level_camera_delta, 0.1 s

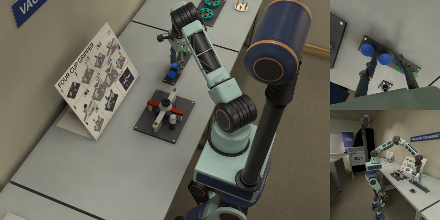R 103 1382 1467, 0 100 0, -40 0 92, 62. Base. Camera 1424, 3 76 65, 100 -4 0

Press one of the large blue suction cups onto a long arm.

R500503500500500500500
